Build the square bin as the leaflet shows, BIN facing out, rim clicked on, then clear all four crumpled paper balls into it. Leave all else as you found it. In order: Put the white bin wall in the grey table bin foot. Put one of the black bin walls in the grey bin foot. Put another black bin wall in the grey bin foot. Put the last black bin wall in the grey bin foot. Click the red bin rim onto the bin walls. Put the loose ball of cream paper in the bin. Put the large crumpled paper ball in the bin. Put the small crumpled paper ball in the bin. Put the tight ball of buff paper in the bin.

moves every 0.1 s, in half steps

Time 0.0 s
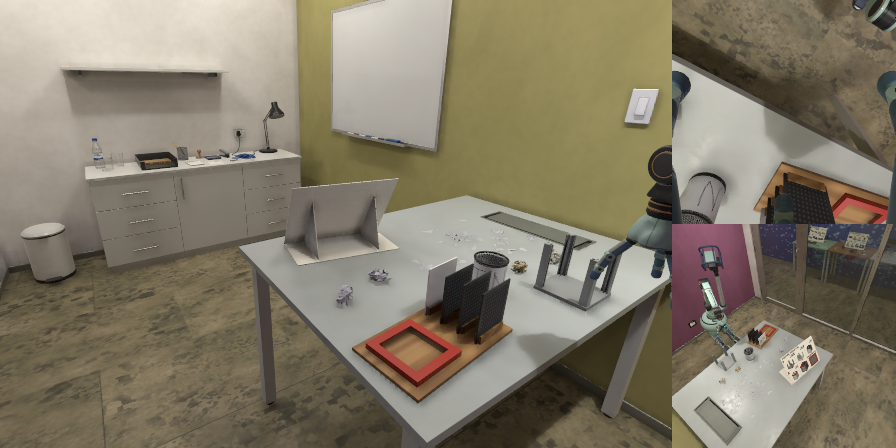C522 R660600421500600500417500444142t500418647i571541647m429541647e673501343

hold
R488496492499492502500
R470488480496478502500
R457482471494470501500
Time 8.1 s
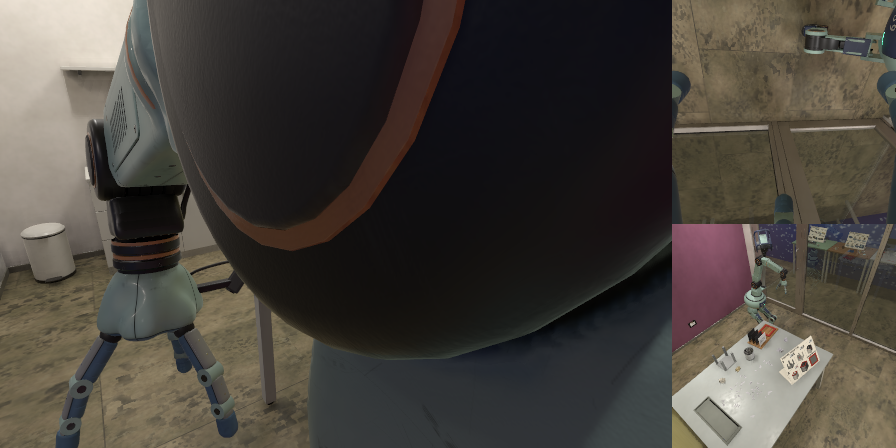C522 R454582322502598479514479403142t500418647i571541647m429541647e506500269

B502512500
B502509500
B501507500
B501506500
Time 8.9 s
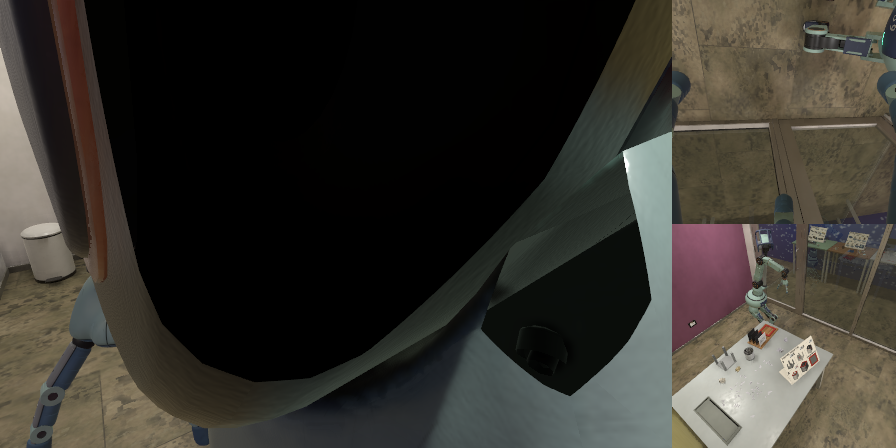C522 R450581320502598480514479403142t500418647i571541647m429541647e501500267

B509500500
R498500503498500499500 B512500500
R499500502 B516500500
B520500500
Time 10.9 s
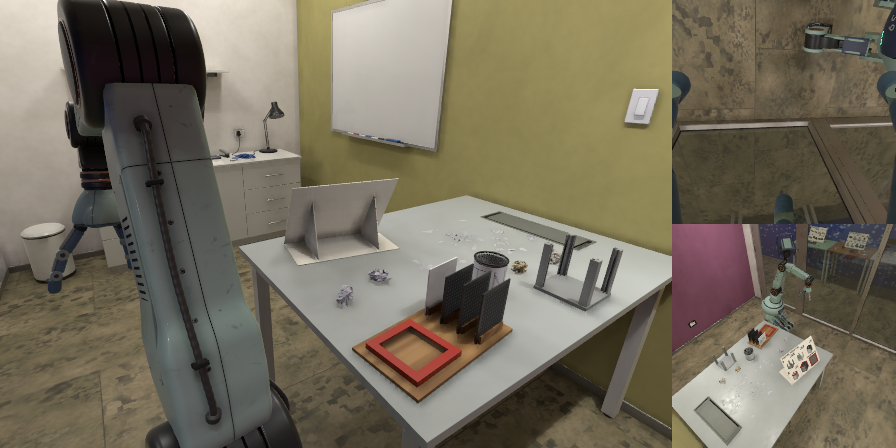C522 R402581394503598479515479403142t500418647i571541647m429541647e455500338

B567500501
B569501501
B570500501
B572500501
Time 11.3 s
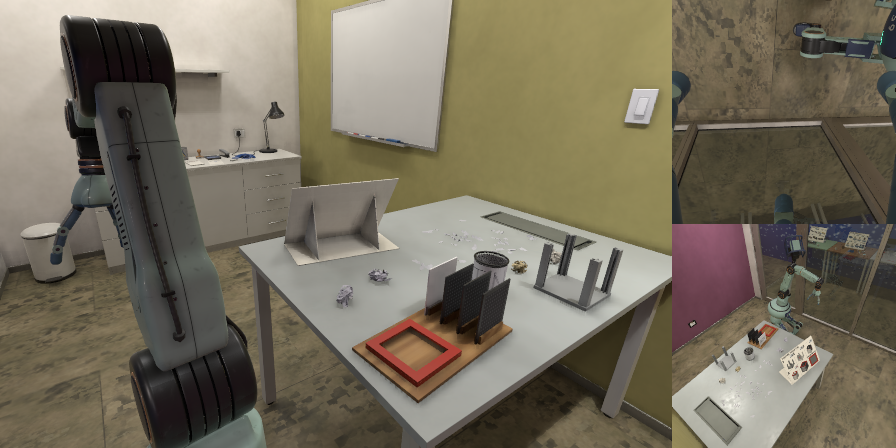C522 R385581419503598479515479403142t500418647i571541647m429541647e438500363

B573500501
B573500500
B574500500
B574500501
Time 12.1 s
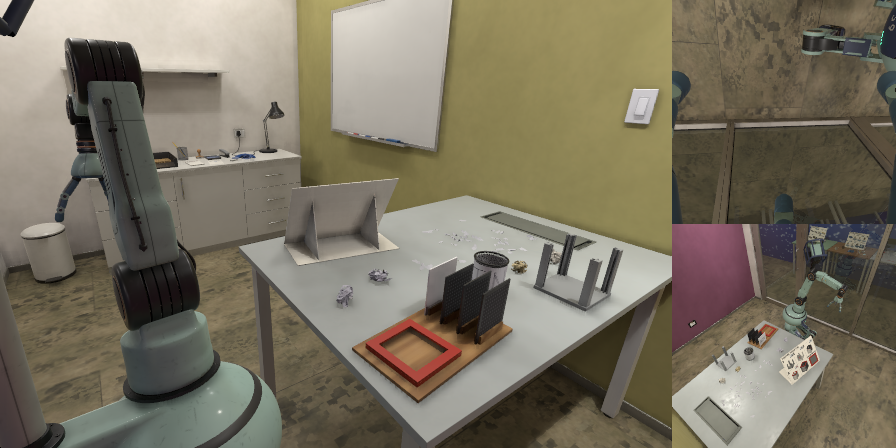C522 R348582474503598479515479403142t500418647i571541647m429541647e402500418

B575500500
B573500500
B572500501
B571500501
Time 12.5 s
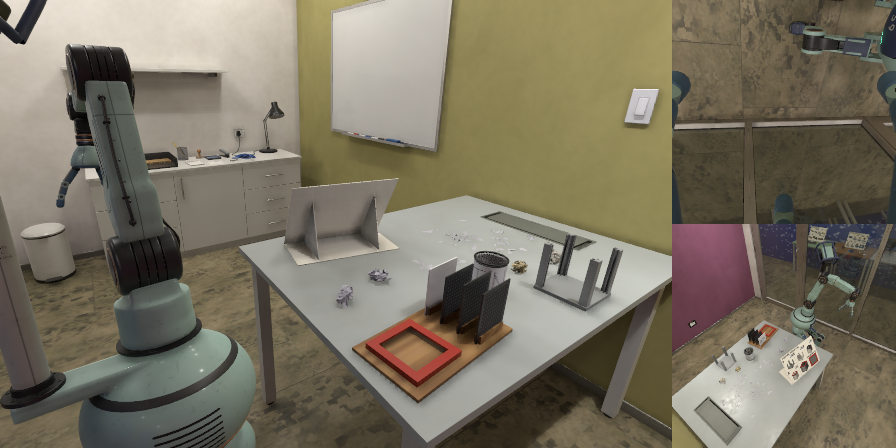C522 R330582501503598479515479404142t500418647i571541647m429541647e384500445

B571500501
B570500501
B567500500
B566500500
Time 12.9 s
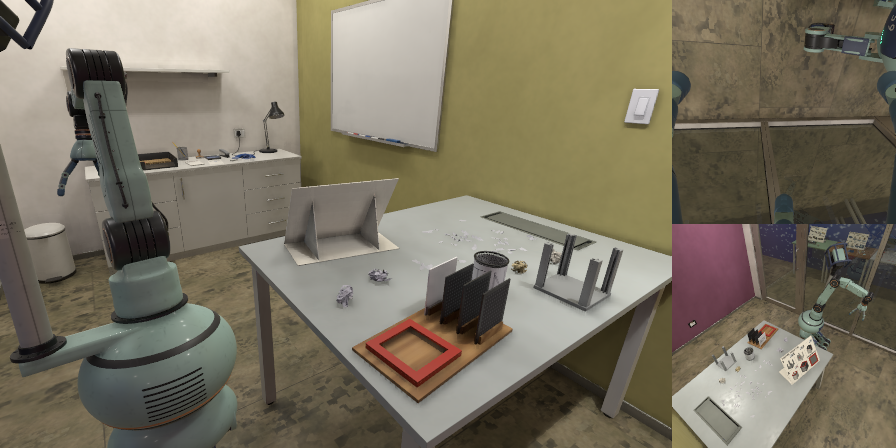C522 R313581526503598479516479404142t500418647i571541647m429541647e366500471

B564500501
B562500501
B560500500
B558500500
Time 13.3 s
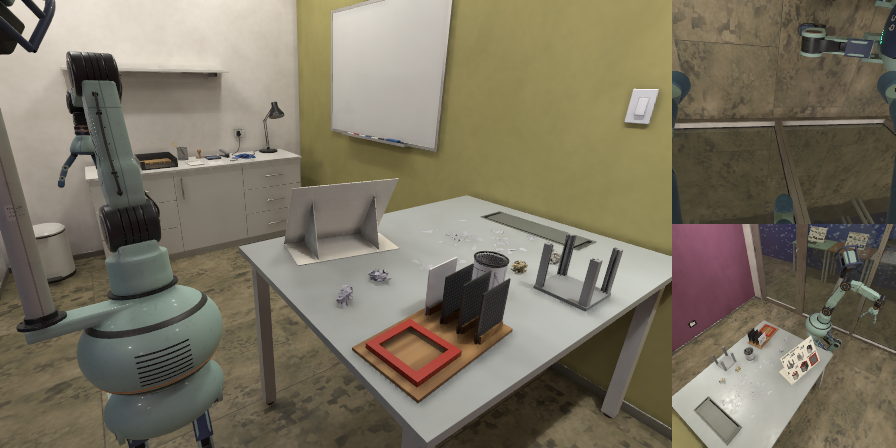C522 R297581549503598479516479404142t500418647i571541647m429541647e351500494

B555500501
B553500501
B550500501
B548500500
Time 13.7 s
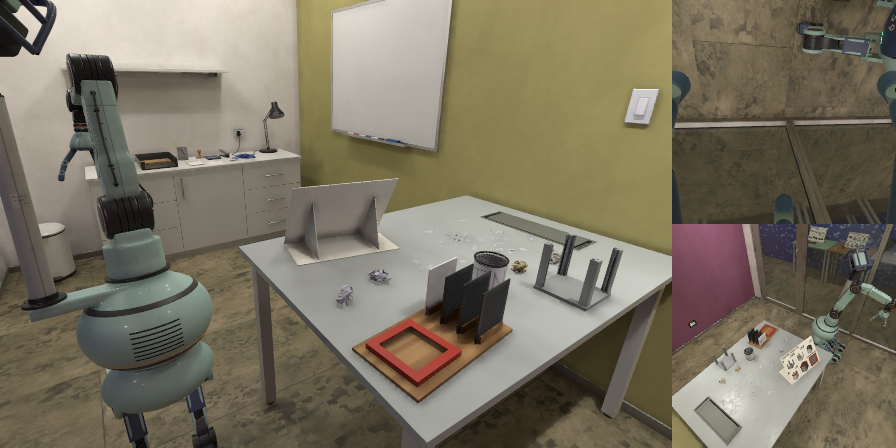C522 R284582568503598479516479404142t500418647i571541647m429541647e338500514

B544500500
B542500500
B538500501
B535500501
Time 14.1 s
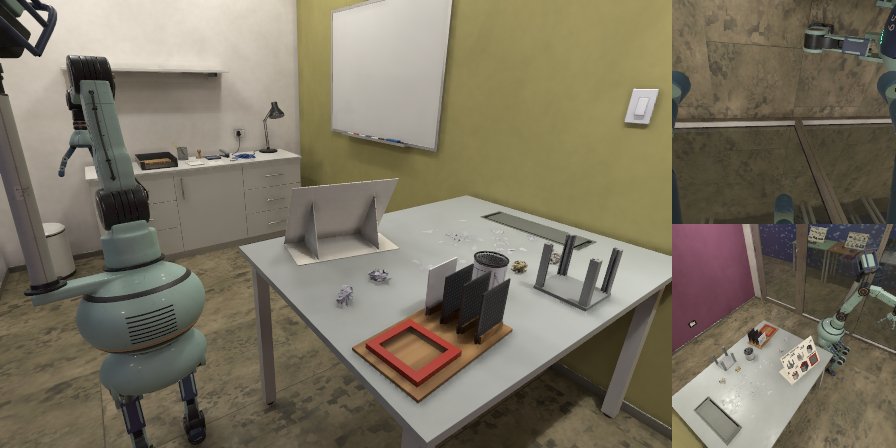C522 R274582583503598479516479404142t500418647i571541647m429541647e327500529

B531500500
B528500500
B524500500
B521500500
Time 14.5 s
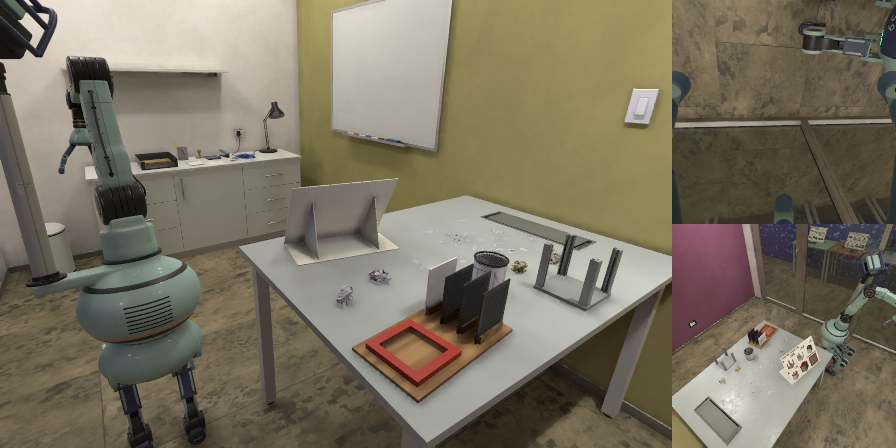C522 R268581593503598479516479404142t500418647i571541647m429541647e320500540

B517500500
B514500500
B510500500
B506500500
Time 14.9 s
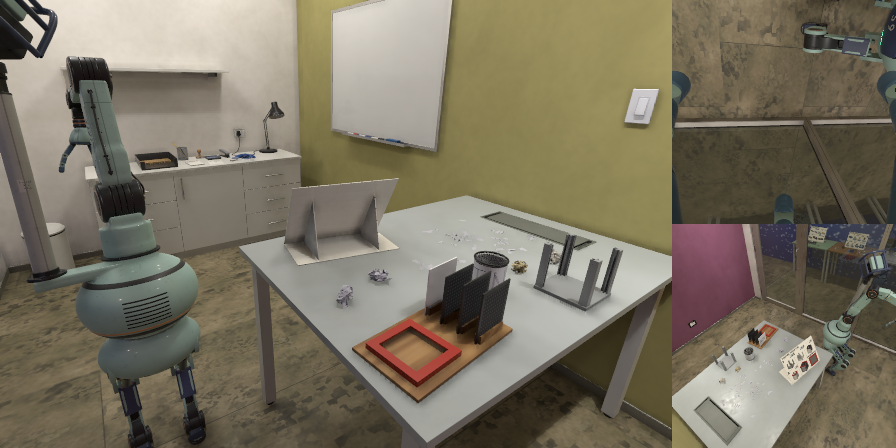C522 R264582597503598479516479404142t500418647i571541647m429541647e316500545

B503500500
hold
hold
R516502530503522495500
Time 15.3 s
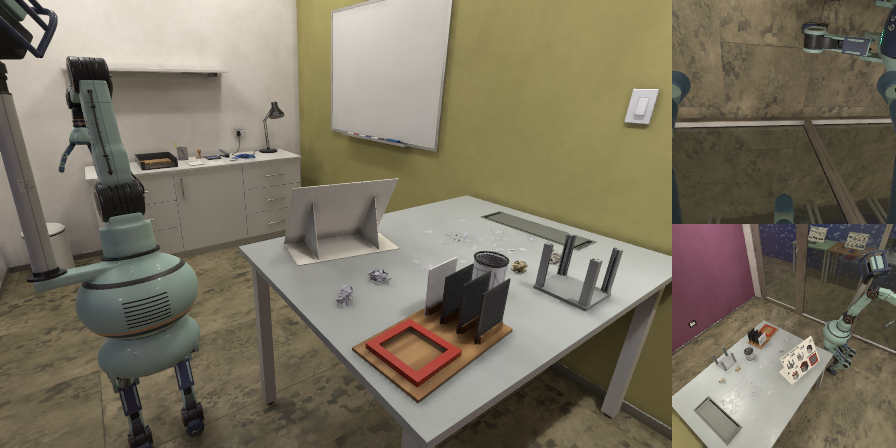C522 R265581598503598479514479403142t500418647i571541647m429541647e316500546

R533502558504542491500
R541504565505550489500
R544504563505552489500
R548504558505550489500
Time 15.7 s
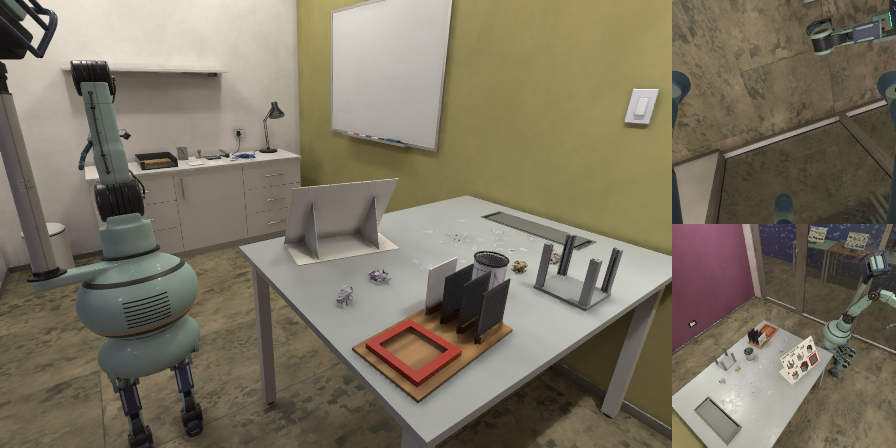C522 R274582612503598481475482405142t500418647i571541647m429541647e315502551

R552506559506550487500
R554506560506550487500
R553504557507548490500
R558506553507550490500
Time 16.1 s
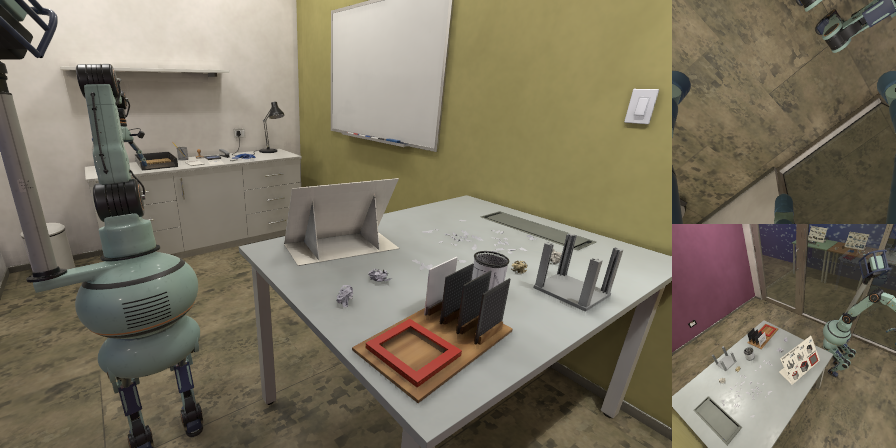C522 R286583626505599483440489421142t500418647i571541647m429541647e316504557

R562506548505550489500
R566504549506550487500
R567504547508548488500
R569504544507550490500
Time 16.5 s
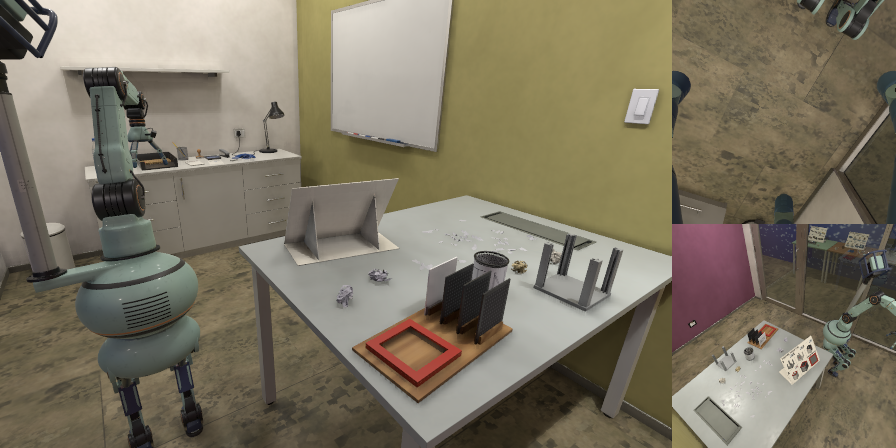C522 R301585636507599485414498450142t500418647i571541647m429541647e318506562

R572502543507550490500
R573502542505550489500
R574500537505548489500
R576500534508550488500
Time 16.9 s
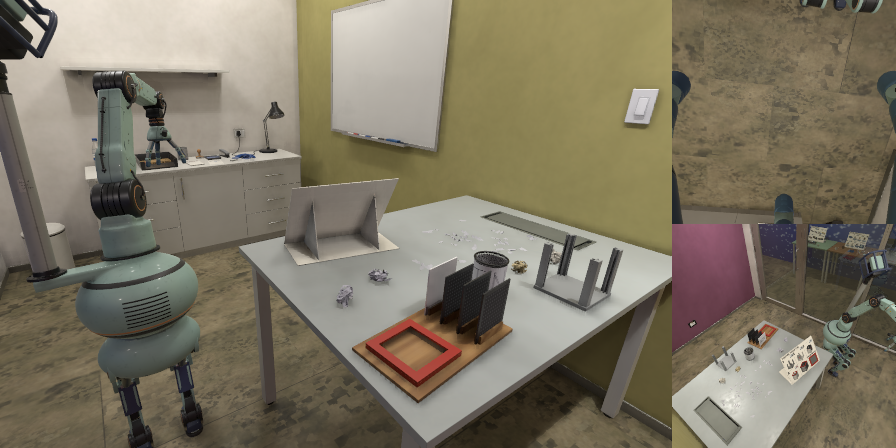C522 R317585645509599486401507486142t500418647i571541647m429541647e321509568

R577498529508550488500
R582498525507550490500
R584500522507550490500
R586498519508550488500
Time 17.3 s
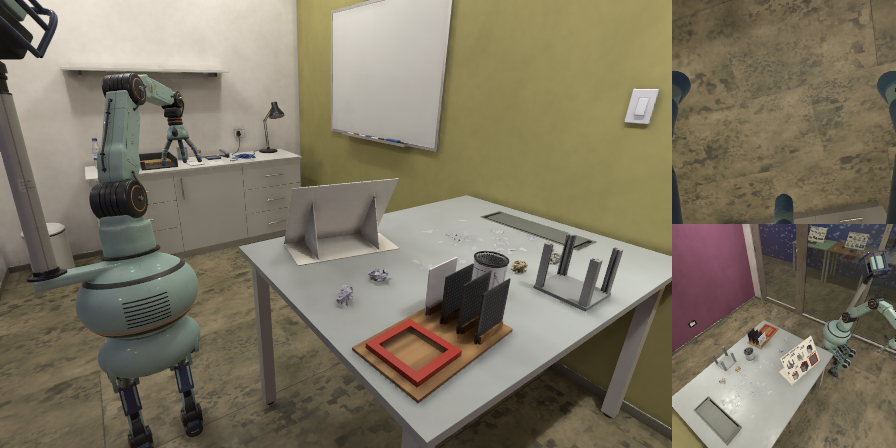C522 R336584651511599487404514526142t500418647i571541647m429541647e326511572

R585498516506548487500
R587498514507550490500
R589500511507550490500
R591498508508550488500
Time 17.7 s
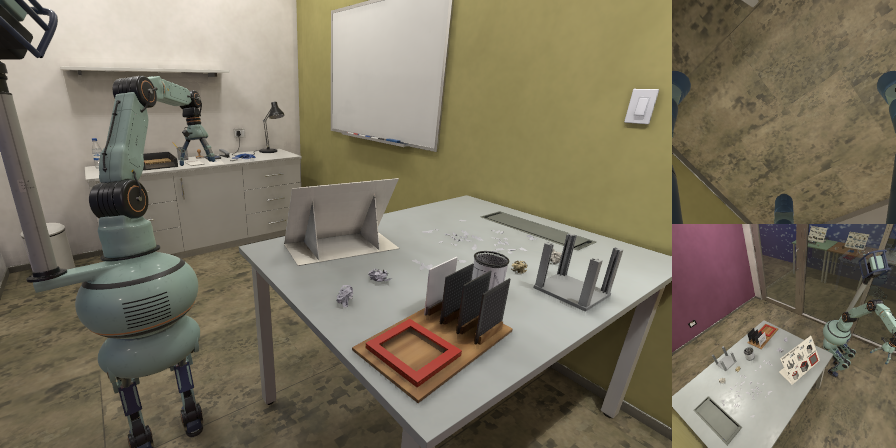C522 R355584654514598487423519561142t500418647i571541647m429541647e333513576

R592496503508550488500
R593496497507550490500
R594496493507550490500
R595494491508550488500
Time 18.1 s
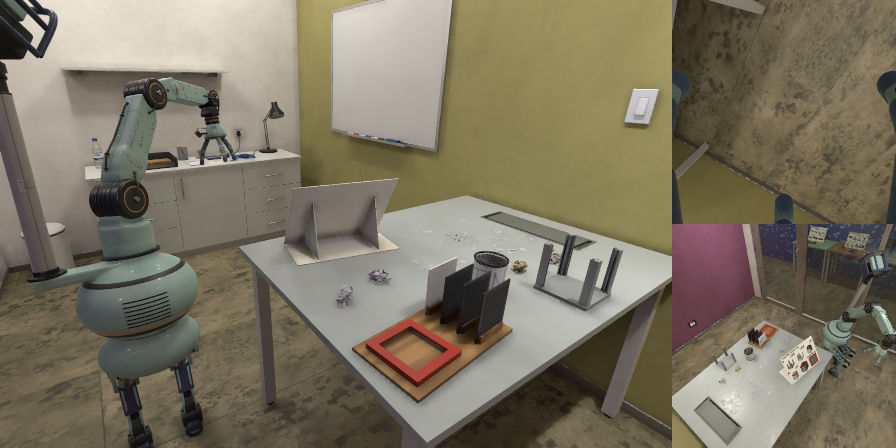C522 R376583653516598487453519586142t500418647i571541647m429541647e340515578

R595492491508550488500
R592492489508550488500
R592496484508550488500
R593496480508550488500
